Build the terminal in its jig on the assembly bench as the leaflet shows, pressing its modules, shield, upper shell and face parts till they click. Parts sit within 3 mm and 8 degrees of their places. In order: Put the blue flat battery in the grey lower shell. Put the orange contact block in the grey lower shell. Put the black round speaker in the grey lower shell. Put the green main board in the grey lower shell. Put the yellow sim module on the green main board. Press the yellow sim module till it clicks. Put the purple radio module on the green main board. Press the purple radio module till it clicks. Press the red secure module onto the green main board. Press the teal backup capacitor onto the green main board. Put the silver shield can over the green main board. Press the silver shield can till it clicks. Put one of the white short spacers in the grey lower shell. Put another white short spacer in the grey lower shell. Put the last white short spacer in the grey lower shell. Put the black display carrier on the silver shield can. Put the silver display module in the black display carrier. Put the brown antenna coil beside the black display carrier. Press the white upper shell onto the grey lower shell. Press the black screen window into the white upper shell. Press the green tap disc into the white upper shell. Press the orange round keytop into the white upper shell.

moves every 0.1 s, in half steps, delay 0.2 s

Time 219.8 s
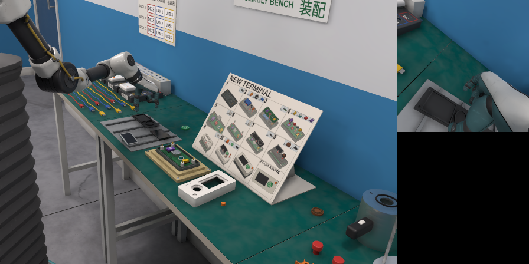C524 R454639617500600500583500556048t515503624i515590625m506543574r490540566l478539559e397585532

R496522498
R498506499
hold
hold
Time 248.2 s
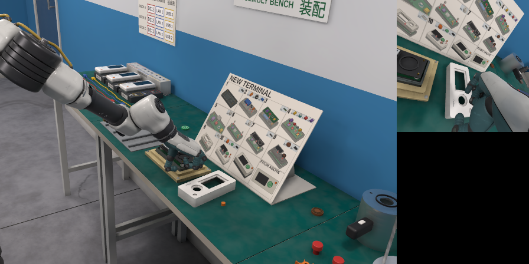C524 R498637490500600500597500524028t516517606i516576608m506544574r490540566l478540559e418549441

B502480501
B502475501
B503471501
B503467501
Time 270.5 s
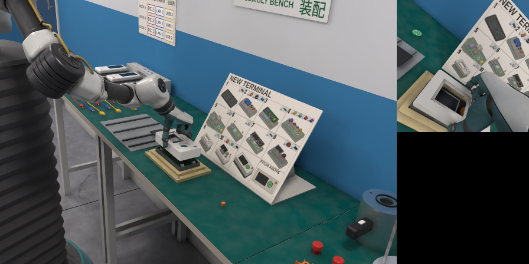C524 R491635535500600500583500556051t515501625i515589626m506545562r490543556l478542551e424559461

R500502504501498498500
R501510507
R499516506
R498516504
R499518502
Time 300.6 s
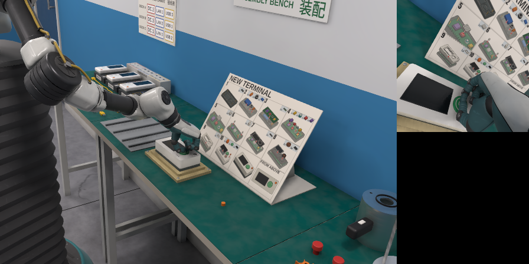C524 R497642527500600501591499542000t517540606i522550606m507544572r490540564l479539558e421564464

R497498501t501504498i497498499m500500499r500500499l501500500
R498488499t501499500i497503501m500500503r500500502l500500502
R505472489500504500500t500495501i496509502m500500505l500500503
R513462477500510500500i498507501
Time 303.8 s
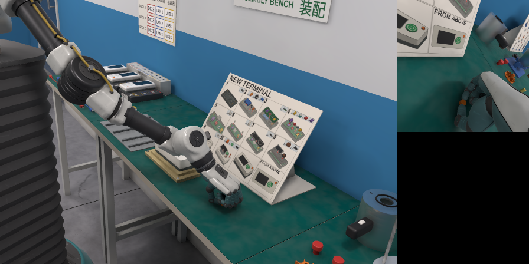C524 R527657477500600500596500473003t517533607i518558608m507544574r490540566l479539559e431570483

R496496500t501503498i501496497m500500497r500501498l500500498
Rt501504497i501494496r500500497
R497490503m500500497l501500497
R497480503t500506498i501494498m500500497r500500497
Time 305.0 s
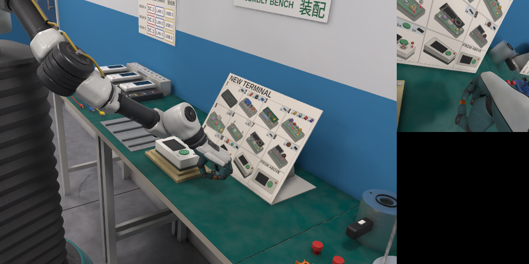C524 R519643493500600500600500504001t517534606i519556608m507544565r490540558l479540553e428558464

R449468611502440501500m500501498r500501499l500501499
R455472603502446501500
R468492574500462500500
R483514543500478500500r500502499
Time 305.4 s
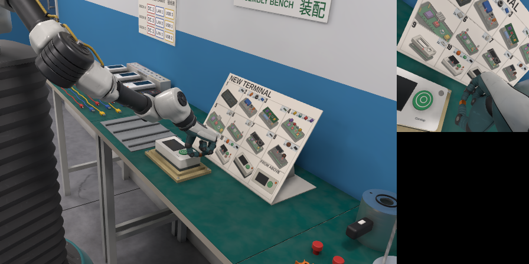C524 R508637516500600500589500545001t517534606i519556608m507545563r490541557l478541552e429552461

R492516516
R497504505
hold
hold
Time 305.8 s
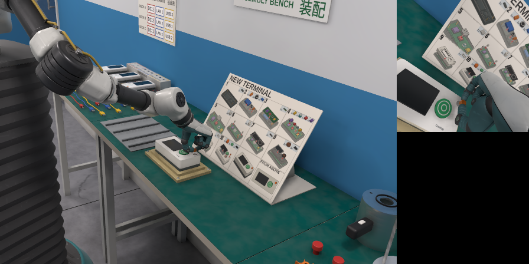C524 R505639524500600500582500557001t517534606i519556608m507545562r490543556l478542551e428558463

R498500504
R499504506499500502500
R500508504
R498506504
R497502501
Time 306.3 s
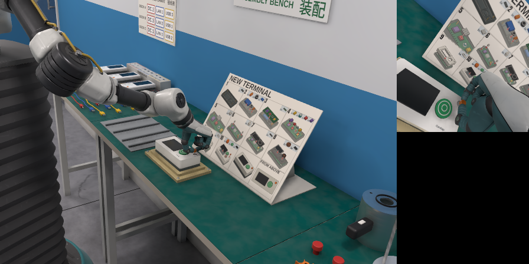C524 R505640524500600500582500557001t517534606i519556608m507545562r490543556l478542551e427559464

hold
hold
hold
R499498502501500498500
hold
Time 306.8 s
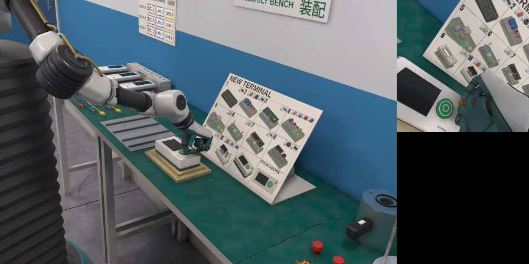C524 R505641524499600500582500557001t517534606i519556608m507545562r490543556l478542551e427560465

R499506502
R497510501
R497508501
hold
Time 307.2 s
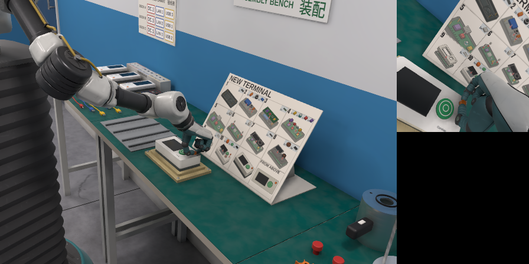C524 R506642524500600500582499557001t517534606i519556608m507545562r490543556l478542551e426561465

hold
R497500501t501504498i501495498
R497496501t500501499i500498499
R497492501t500499500i500501500
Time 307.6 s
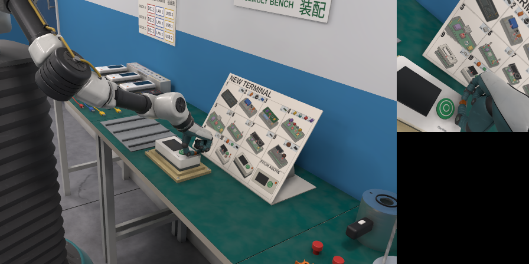C524 R506642524501600501582499557001t517534606i519556608m507545562r490543556l478542551e426562466

R497490501t500496502i500503500
R497486503t500494501i500505499
R497484503
Rt500500499i499504500m500499504r500499502l500499502
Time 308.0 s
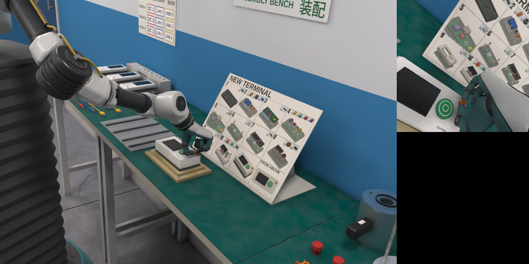C524 R506641524500600500582500557005t517532607i518559608m507545562r490543556l478542551e427561465

R499492502m500498507r500498506l500499503
Rm500498508r500499505
Rt500505500i500495500m499500508r500499508l501498507
Rt500505500
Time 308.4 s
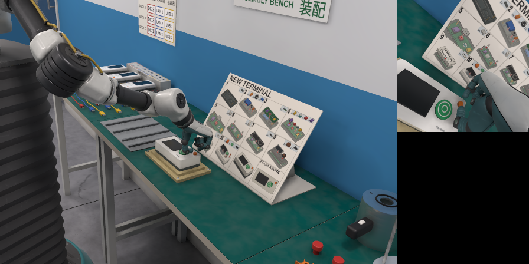C524 R506640524500600500582500557008t517530606i518563608m507543568r490541560l478541554e427559464

Ri501495500r500499504l501499504
Rt500502500i501495500
Ri501495500m500500501
Rt500497500i500495500
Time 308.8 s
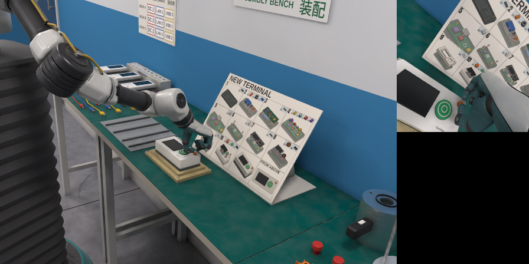C524 R506640524500600500582500557001t518535606i518559608m506543574r490540566l479539560e427559464

Rt500496500i500495500
Rt500501499i500498499
Rt500504500i500497500
hold
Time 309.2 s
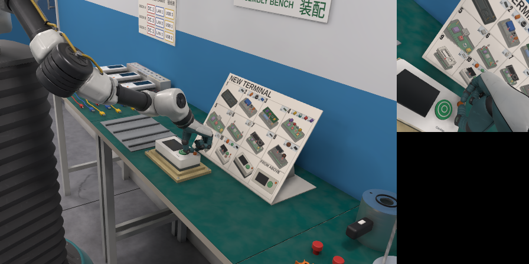C524 R506640524500600500582500557000t517533606i519553608m506543574r490540566l479539560e427559464

Rt500504500
Rt500504500
R497498501t500504500
R500502500t500504500
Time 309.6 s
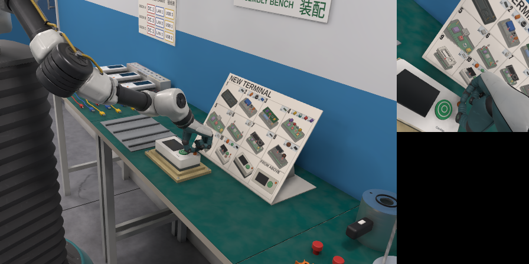C524 R506640524500600500582500557000t517538606i519551609m506543574r490540566l479539560e427559464

R502506501t500501499i500498498
R502510501t501504497i501495496m500500498r500500498l500500499
R499508502t501507496i502492495m500500497r500500497l500500497
R497506501t501508496m500500497l501500497
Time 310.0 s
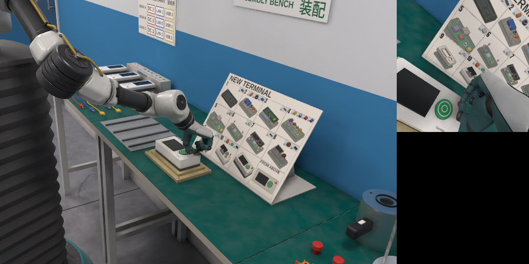C524 R506641524500600501582500557000t517540606i519551608m506543574r490540566l479539560e427560465

Rm500500497r500500497
Rm500500497r500500497l501501497
Rm500500497
Rr500500498l500500498
R496500500t501506497i501495497
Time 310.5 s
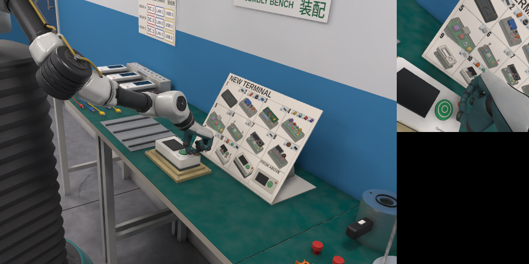C524 R506641524500600501582499557000t517540606i519550607m506543570r490540562l479539556e427561466

R496494500t500503499i500499499m500500502r500500502l500500502
R496476505498500499500t500494501i499509501m500501504l500500502
R493452510m500501504r499501504l500501504
R480434528t500488501i498514501m500501503r499501504l500500503
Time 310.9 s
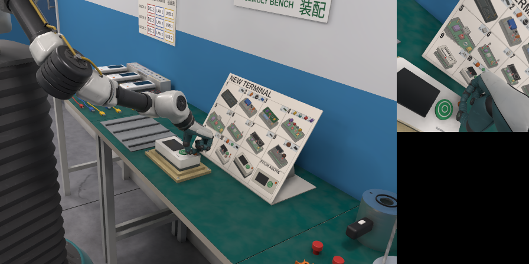C524 R506641524500600500582500557000t517540606i519551607m506543568r490540561l479539554e427561465

R465430548t499485500i498514500m500500502r500500502
R464438550t500489500r500500502
R475452535t498486504i497516505m500499501l500500501
R483464523t496484512i498516511r500500501
